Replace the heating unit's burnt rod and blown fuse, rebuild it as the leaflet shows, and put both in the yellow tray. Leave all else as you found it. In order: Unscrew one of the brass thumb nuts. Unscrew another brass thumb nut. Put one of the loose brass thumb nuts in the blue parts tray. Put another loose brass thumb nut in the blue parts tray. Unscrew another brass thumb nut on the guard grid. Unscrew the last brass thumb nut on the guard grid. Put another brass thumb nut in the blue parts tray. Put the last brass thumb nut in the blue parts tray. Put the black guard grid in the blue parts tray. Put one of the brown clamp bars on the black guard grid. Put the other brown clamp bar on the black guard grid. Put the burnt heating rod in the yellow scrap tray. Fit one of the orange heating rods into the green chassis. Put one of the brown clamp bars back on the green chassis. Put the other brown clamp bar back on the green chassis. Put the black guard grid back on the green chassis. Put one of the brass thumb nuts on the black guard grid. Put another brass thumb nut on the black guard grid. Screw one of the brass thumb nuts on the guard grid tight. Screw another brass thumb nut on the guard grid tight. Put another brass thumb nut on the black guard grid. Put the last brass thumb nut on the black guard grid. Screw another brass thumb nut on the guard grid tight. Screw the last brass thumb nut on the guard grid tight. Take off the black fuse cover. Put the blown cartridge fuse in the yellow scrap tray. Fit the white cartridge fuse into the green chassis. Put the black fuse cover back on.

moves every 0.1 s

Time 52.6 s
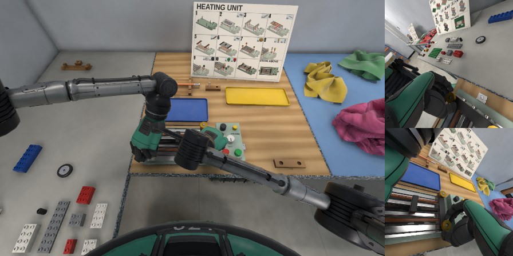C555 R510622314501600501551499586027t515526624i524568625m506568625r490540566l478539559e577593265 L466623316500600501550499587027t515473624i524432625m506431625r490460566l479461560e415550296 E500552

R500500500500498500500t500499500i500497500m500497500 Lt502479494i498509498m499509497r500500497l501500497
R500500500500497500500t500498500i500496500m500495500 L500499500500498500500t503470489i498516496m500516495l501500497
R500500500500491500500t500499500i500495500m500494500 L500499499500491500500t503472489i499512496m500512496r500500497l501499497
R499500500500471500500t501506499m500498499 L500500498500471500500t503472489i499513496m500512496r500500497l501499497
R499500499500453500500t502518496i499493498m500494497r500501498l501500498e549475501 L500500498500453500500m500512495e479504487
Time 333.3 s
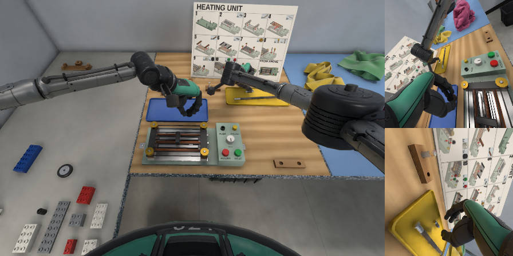C555 R561627395570571506493499600024t515527624i524566625m506567625r490540566l479539559e566560299 L498611346499600499413499450014t515470624i524440625m506441625r490457556l478459551e406550291 E500552

R490479501501500507500
R479478501503501514500
R466484501504501522500
R456492501505500528500e509498499
R452496501505500530500e506502498 Lt500487496
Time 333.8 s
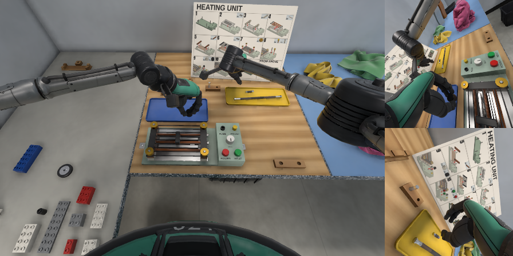C555 R545619396545589510494491599024t515527624i524566625m506567625r490540566l479539559e572557299 L498611346499600499413499450014t515470624i524440625m506441625r490457556l478459551e406550291 E500552

R451497502505500530500e503506497 Lt500486496i499506498
R453499503505500528500e498509497
R458499506505501525500e493509498 Lm500508496
R471503509503501516500e485506500 Lt500486496
R484508511501500506500 Lt500485495
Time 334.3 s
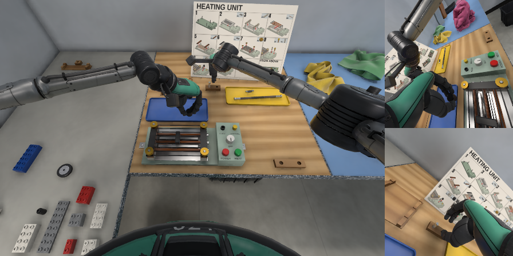C555 R521619399501598518502482598024t515527624i524566625m506567625r490540566l479539559e569560299 L498611345499600499413499450014t515470624i524440625m507441625r490457556l478459551e406550291 E500552

R493506507
R498502502 Li499507498
hold
Lt501484495m499509496
hold
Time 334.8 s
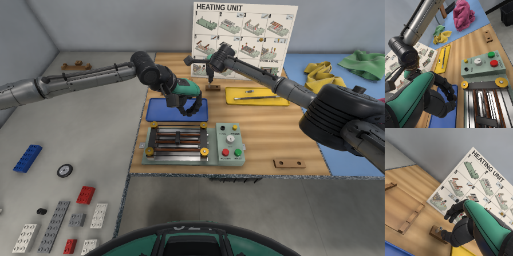C555 R519620401501598518502482598024t515527624i524566625m506567625r490540566l479539559e565560299 L498611345499600499413499450014t514469624i524441625m507440625r490457556l478459551e406550291 E500552

Lt501483495
R500504500
R500511500
R500515500501500501500
R500514500
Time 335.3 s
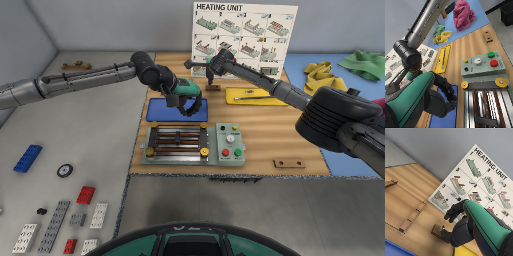C555 R519624401500598519502481598024t515527624i524566625m506567625r490540566l479539559e563562299 L498611345499600499413499450014t514469624i524441625m506440625r490457556l478459551e406550291 E500552

R500511500500500500500
R500509501
R500507500
R500503500
hold
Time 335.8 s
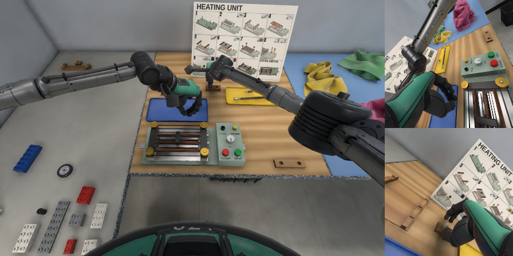C555 R519629401500598518502482598024t515527624i524566625m506567625r490540566l479539559e561563298 L498611345499600499413499450014t514469624i524441625m506440625r490457556l478459551e406550291 E500552

hold
Rt500502500i500497500m500497500
Rt500504500i500495500m500495500
Ri500495500m500495500
Rt500504500i500495500m500495500
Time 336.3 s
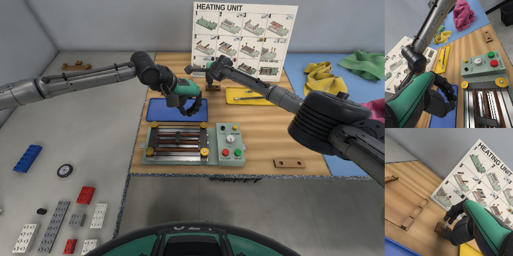C555 R519629401500598519502481598016t516531624i524561625m506562625r490540566l479539559e560563298 L498611345499600499413499450014t514469624i524441625m506440625r490457556l478459551e406550291 E500552

Rt499503500i500495500m500495500
Rt499503500i500495500m500495500
Rt500503500i500494500m500495500
Rt500504500i500494500m500495500
Rt500504500i500494500m500495500
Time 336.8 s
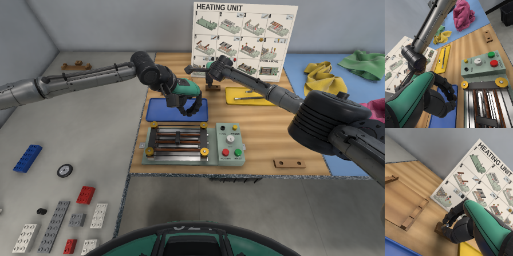C555 R519629401500598519502481598005t515535624i524554626m506555626r490540566l479539559e560563298 L498611345499600499413499450014t514469624i524441625m506440625r490457556l478459551e406550291 E500552

Rt500502500m500496499 Lt502483495
Rt500503499i499497499m500498499
Rt501508497i498497497m500497497r500500498l500501498
Rt501512496i498496497m500496497r500500497l501500497
Rl501501497
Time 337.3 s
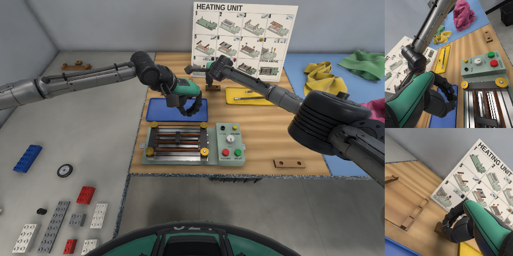C555 R519629401500598518502482598001t515537624i524552625m507553625r490540563l479539557e560563298 L498611345499600499413499450013t515469624i524441625m506440625r490457556l478459551e406550291 E500552

Ri499494498m499495498r500500497l501501497
Rr500500497
R500499500l500500498
R500497500r500500497l500500498
R500494500
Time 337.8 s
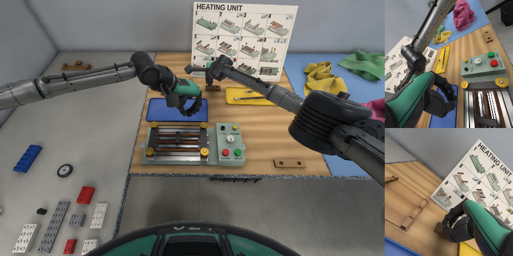C555 R519628401500598518502482598000t515538624i524551625m506553625r490540559l479540554e561563298 L498611345499600499413499450013t515469624i524441625m506440625r490457556l478459551e406550291 E500552

R500492500r500501497l500501498
R500491500
R500488500
R499485499r500501499l500501499
R499484499
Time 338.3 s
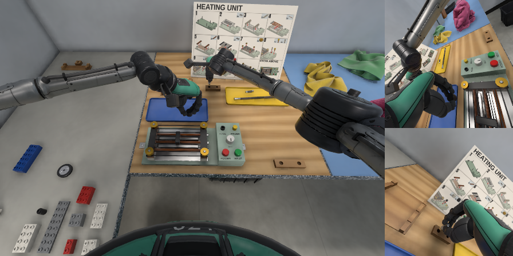C555 R519622401500598519502481598000t515538624i524551625m506553625r490541557l478541552e564562299 L498611345499600499413499450013t515469624i524441625m506440625r490457556l478459551e406550291 E500552

R500486500
R500491500r499501499
hold
hold
hold
R501498490503496500500e520501496
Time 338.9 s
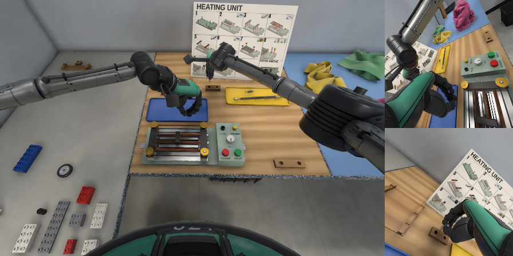C555 R519619401500598519502481598000t515538624i524551625m506553625r490542556l478542551e565560299 L498611345499600499413499450013t515469624i524441625m506440625r490457556l478459551e406550291 E500552

R503494478506492500500
R507491465509488500500
R507487455511484501500
R506487448511484501500
R506488446509485500500e549500467
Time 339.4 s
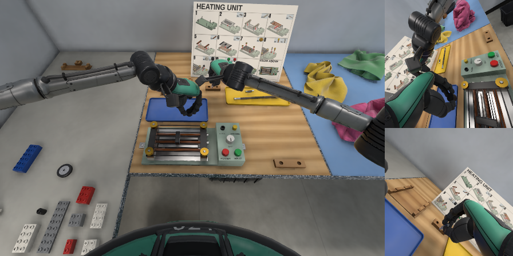C555 R521614385495594533482467593000t515538624i524551625m506553625r490542556l478542551e592564287 L498611345499600499413499450013t515469624i524441625m506440625r490457556l478459551e405550291 E500552

R506492447506489500500e541497468
R506496448504494500500e533497470
R507498448502497501500
R509499449
R508500454
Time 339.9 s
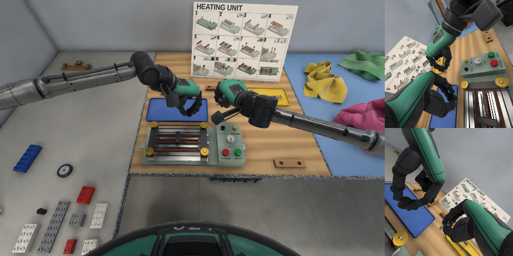C555 R526611354489591541470458586000t515538624i524551625m506553625r490542556l478542551e610562270 L498611345500600499413499450013t515469624i524441625m506440625r490457556l478459551e406550291 E500552

R506503460
R504505469
R503506476
R502506481e505497493
R502504485
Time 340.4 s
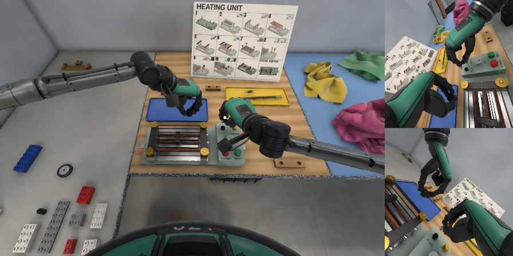C555 R528613337489591541470458586000t515538624i524551625m506553625r490542556l478542551e616561262 L498611345499600499413499450013t515469624i524441625m506440625r490457556l478459551e406550291 E500552

R501502491
hold
hold
R500500500
hold
R501502501
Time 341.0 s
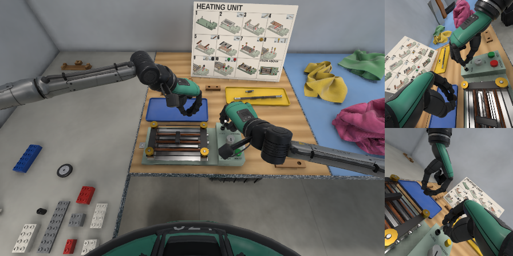C555 R528614335489591540470458586000t515538624i524551625m506553625r490542556l478542551e616561261 L498611345499600499413499450013t515469624i524441625m506440625r490457556l478459551e406550291 E500552

R502505502
R502505502
R501505501
R500504501
R500504500
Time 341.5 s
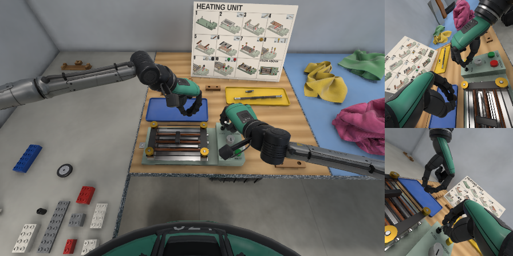C555 R529617336489591540470458586000t515538624i524551625m506553625r490542556l478542551e616562260 L498611345499600499413499450013t515469624i524441625m506440625r490457556l478459551e406550291 E500552

R500502498
R501501497
R501501498
R501501498499500500500
R500501501495500499500
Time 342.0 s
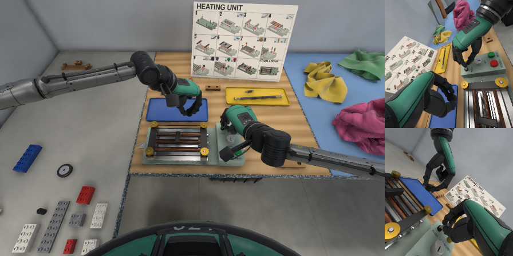C555 R529618335489591539470460586000t515538624i524551625m506553625r490542556l478542551e616562260 L498611345499600499413499450013t515469624i524441625m506440625r490457556l478459551e406550291 E500552

R499500503491500497500
R499499504489500496500
R499499505489500496500
R498499505489500496500
R498500505489500496500
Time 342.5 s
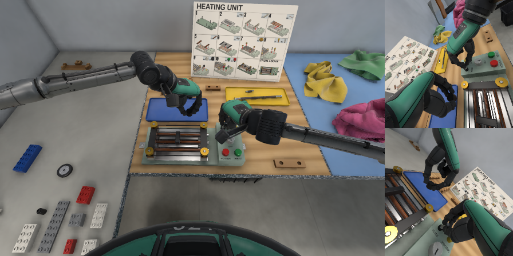C555 R529618337496598520468480593000t515538624i524551625m506553625r490542556l478542551e614560267 L498611345499600499413499450013t515469624i524441625m506440625r490457556l478459551e406550291 E500552

R498500505490500496500
R498500504491499497500
R499501503
R500502501500500500500 Lt502483495i498508497
R500503500502500501500
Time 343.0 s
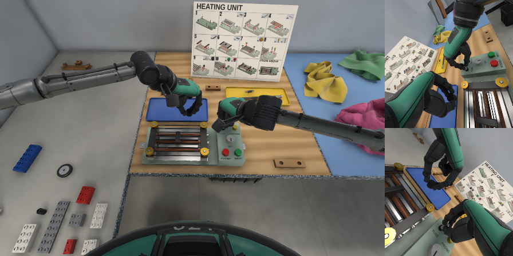C555 R528619338499599511467489594000t515538624i524551625m506553625r490542556l478542551e611559271 L498611345499600499413499450014t515469624i524441625m506441625r490457556l478459551e406550291 E500552

R501503500503500501500
R501502500
hold
hold
R499503499503501499500
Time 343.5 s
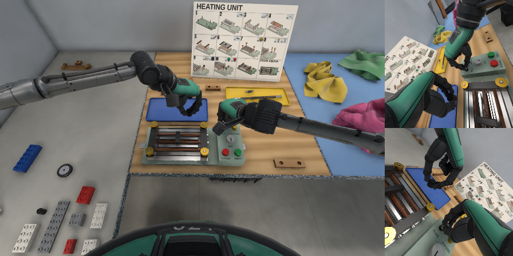C555 R528619338498599513467487593000t515538624i524551625m506553625r490542556l478542551e611560270 L498611345499600499413499450014t515469624i524441625m506441625r490457556l478459551e406550291 E500552

R498505498505501498500
R499506498506500498500
R499505498506500498500
R499506498504500499500
R499505499e499500501
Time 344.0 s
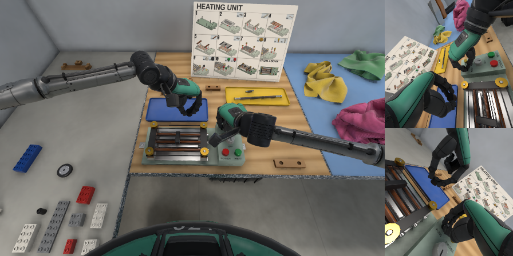C555 R528623338501597522467479592000t515538624i524551625m506553625r490542556l478542551e611563269 L498611345499600499413499450014t515469624i524441625m506441625r490457556l478459551e406550291 E500552

hold
R500501500
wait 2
Rt501507498i498497499m500496498r500501500
Rt500501499i500503500m501502499r500500502l501499503
Rt500494500i500510500m501509500r500498505l501497505
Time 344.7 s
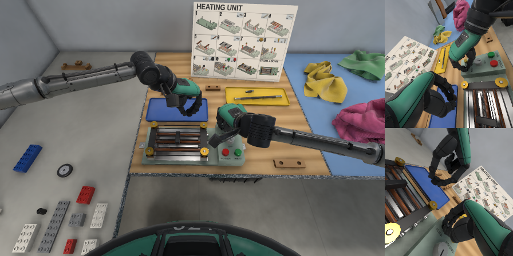C555 R528623338501597522467479592000t515538624i524552625m506553625r490543557l478542552e611563269 L498611345499600499413499450014t515469624i524441625m506441625r490457556l478459551e406550291 E500552

Rt500492501i501512501m501511501r500498509l500498504
Rt500491501i501512500m500511501
Ri499506500m500505500l500500502
Rt500498500i499501500m500501500r500500502
L501500499
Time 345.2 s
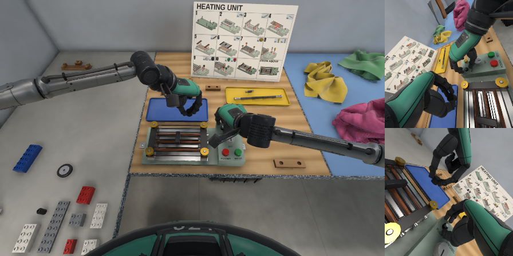C555 R528623338501597522467479592022t515529624i524565625m506565625r490541566l478539557e611563269 L498611345499600499413499450014t515469624i524441625m506441625r490457556l478459551e406550291 E500552

Rl501500502
hold
R500497500
R500493499l500500501
R502487499500499500500 L500499500
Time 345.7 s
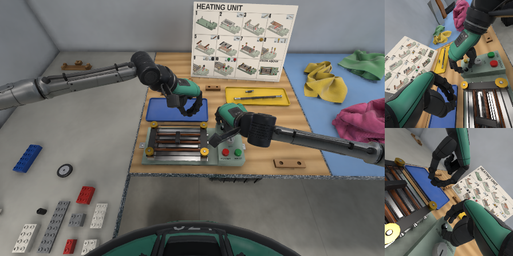C555 R528622337501597522467479592021t515529624i524564626m507565625r490540566l479539559e611562269 L498611345499600499413499450014t515469624i524441625m506441625r490457556l478459551e406550291 E500552

R505482499499497499500
R517483500497490498500
R532488500494481498500
R542492501492477498500 L501499500
R542492502492477499500
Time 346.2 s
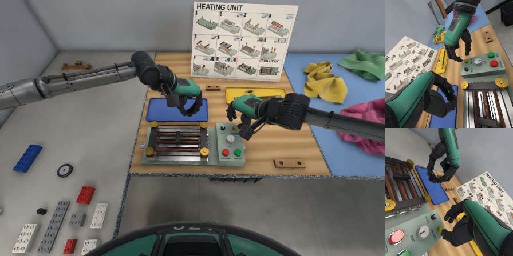C555 R540615337500599515445488583021t515529624i524564626m507565625r490540566l478539559e620549263 L498611345499600499413499450014t515469624i524441625m506441625r490457556l478459551e406550291 E500552

R539493502493478499500 L501500499
R537493503493478499500 L507501497501498498500
R536493503493479499500 L516502495503495497500
R529494502494482499500 L525503493504492496500
R522496500496487500500 L531504491505491494500
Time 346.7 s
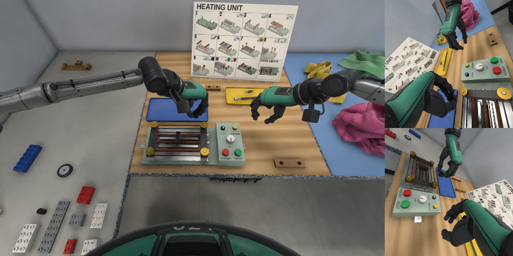C555 R558611338499600503419497559021t515529624i524564626m507565625r490540566l478539559e624541259 L503612344502600502416503446014t515469624i524441625m506441625r490457556l478459551e408553292 E500552

R512499500498493500500 L535505490505490493500
R504500500 L536505489506489493500e520521501
L534507491505490494500
L529508494504493495500
L521509497503496497500
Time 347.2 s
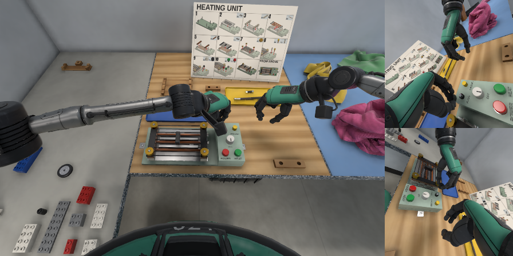C555 R562611338499600501414499551021t515529624i524564626m507565625r490540566l478539559e624541259 L524616339513598513429518432014t515469624i524441625m506441625r490457556l478459551e418564292 E500552

L513509498
L506506499
hold
L499500500t500483495i499507498m499508497
hold
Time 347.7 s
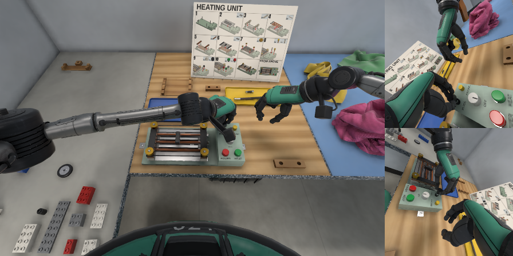C555 R562611338499600501414499551021t515529624i524564626m507565625r490540566l478539559e624541259 L527618339514598514430520431014t515469624i524441625m506441625r490457556l478459551e421567292 E500552

hold
L499502500499500500500
L498505499498500500500
L498506499498500500500
L499505500
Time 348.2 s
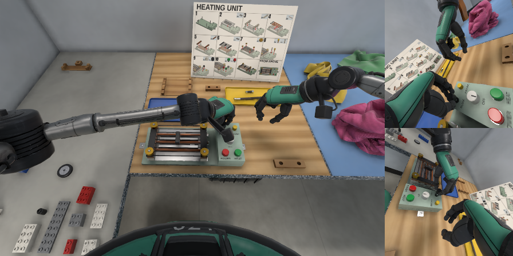C555 R562611338499600501414499551021t515529624i524564626m507565625r490540566l478539559e624541259 L526620339514598512430519431013t514469624i524440625m505440625r490457556l478459551e421567291 E500552

L499504500
L499504499
L499504499
L500503499
L500503499
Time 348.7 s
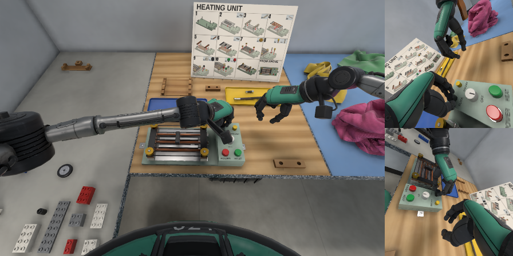C555 R562611338499600501414499551021t515529624i524564626m507565625r490540566l478539559e624541259 L526622339514598512430519431013t514469624i524440625m505440625r490457556l478459551e421568291 E500552

L500503500
hold
L501501501
L502501502
L502501502
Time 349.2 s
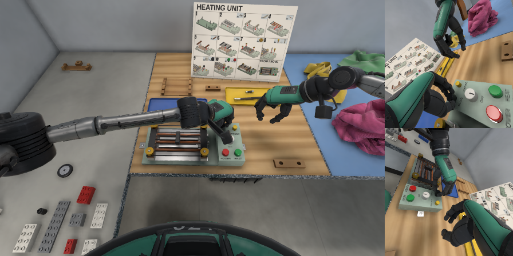C555 R562611338499600501414499551021t515529624i524564626m507565625r490540566l478539559e624541259 L527623339514598512430519431013t513469624i524441625m505440625r490457556l478459551e422568291 E500552

L502501502497500503500t503484495m500509496
L502501502494500506500
L503499502493500507500
L502499502493500508500
L502499502493500508500
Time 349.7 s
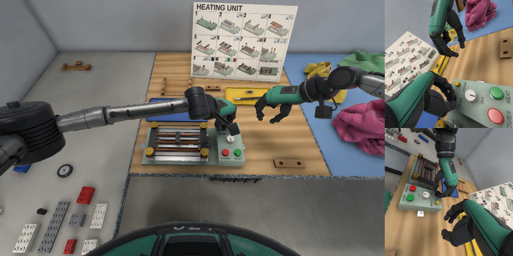C555 R562611338499600501414499551021t515529624i524564626m507565625r490540566l478539559e624541259 L527623339504600502429505429013t514469624i524440625m505440625r490457556l478459551e427565295 E500552

L501501501492500508500
L500500501495500505500t501486496m500508497
Lt501489497i499506498m500507497
hold
hold
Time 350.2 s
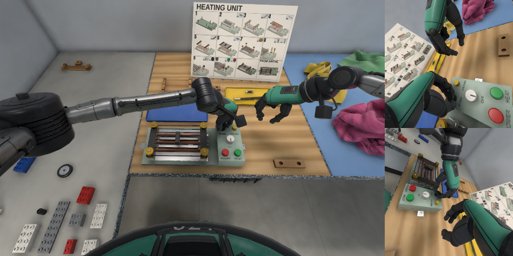C555 R562611338499600501414499551021t515529624i524564626m507565625r490540566l478539559e623541259 L527624340497600495429494430014t514469624i524440625m506440625r490457556l478459551e431562297 E500552

hold
L500501500
L500503500t502481494i498509497m500510496r500500501
L500503500501500499500t503472489i497514495m500514493
L500502500
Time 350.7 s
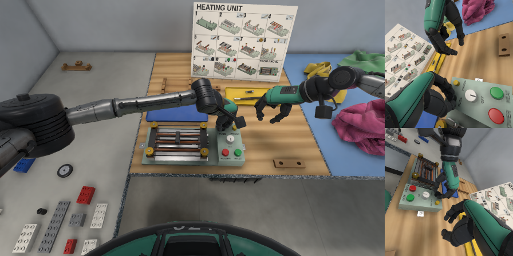C555 R562611338499600501414499551021t515529624i524564626m507565625r490540566l478539559e624541259 L527624340497600496429495430013t515469624i524441625m506441625r490457556l478459551e431563297 E500552

L500503499501500499500t504468486i497516494m499516492r499499499
L500503499501500499500t504465484i497517492m499517491
L500501499t505462481i496518491m499518490
L500500499t505461480i495518491m498519489e499497502
hold
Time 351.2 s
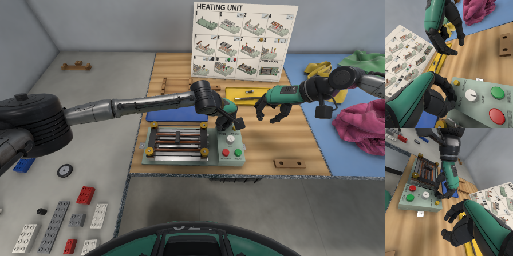C555 R562611338499600501414499551021t515529624i524564626m507565625r490540566l478539559e624541259 L528624339499600497429497429012t512468624i524441625m507441625r489457556l478459551e431563296 E500552

L500499498t507461480
hold
hold
Lt508465484i498518493m501517492
Lt507473489i498514495m501513494l500499500
L500498500t505481493i498510497m501509496
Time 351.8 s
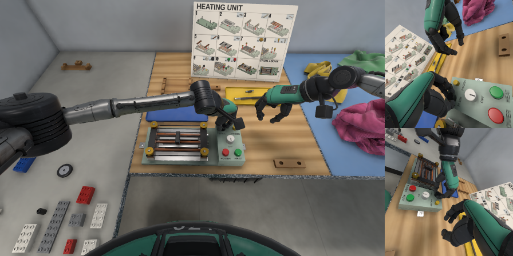C555 R562611338499600501414499551021t515529624i524564626m507565625r490540566l478539559e624541259 L527624339499600497429497430012t514468624i525440625m505441625r489457556l478458551e430562297 E500552

L501498500t504486496i497507498m501507497
L501497500t504489497i498506498m501506498
Lt503491497i499505498m500505498
L500497499t503492498i499504499m500504499
Lt502493499i499503499m500503499
Lt502494499r500500501l501501501
Lr500501501
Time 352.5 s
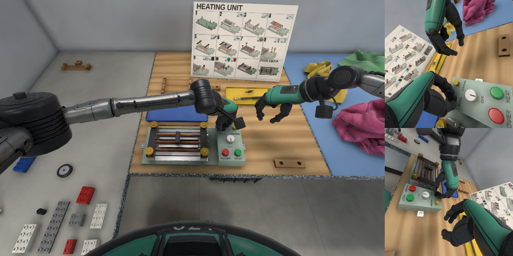C555 R562611338499600501414499551021t515529624i524564626m507565625r490540566l478539559e624541259 L527624339499600497429497430015t514470625i524439626m506440626r490457557l478458551e430562297 E500552

Rt500497500i500503500m500503500 Lt502496499i500503499m500502499
R500499499t500492500i500509500m500509500 Lt501499500i500501500m500501500r500500499l500499500
R500498499t500487500i500514500m500514500 Lt500501500i500499500m500499500
Rt500484500i500517500m500516500 Lt500501500m500499500r500499499l500499499
R500499499t500488500 Lt500502500i500498500m500498500
L500499500t500502500i500497500m500498500
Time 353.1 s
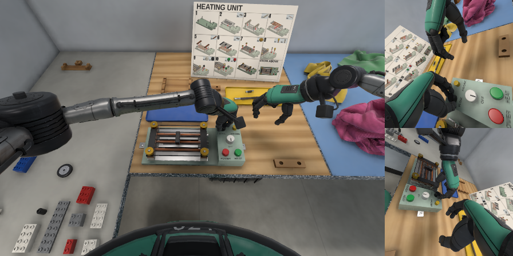C555 R562611338499600501414499551055t515512624i524583626m507582625r490540566l478539559e624541259 L528623339499600497429497430019t514472625i524438626m506438626r490457556l478457551e430562297 E500552

Lt500505500i500494500m500493499r500501501l500501501
Lt500508499i500491499m500490499r500500503l500501503
Lt501506500i500493500r500501504l501502505
Lt501503500r500503505l501502506
Lr500502506
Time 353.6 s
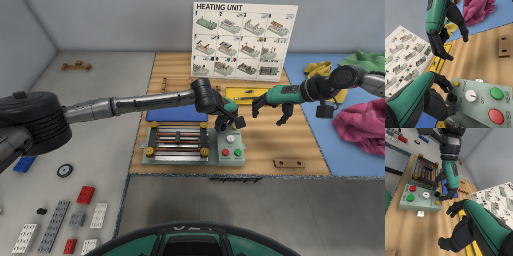C555 R562611338499600501414499551060t515509624i524584626m507584625r490540566l478539559e624541258 L528623340499600497429497430036t515479625i524428626m506428625r490458560l478460556e430562297 E500552

Lr500500503l500500502
Lr500500502l500500502
Lr500500502
L500499500
L500490500
L499480499l501501501
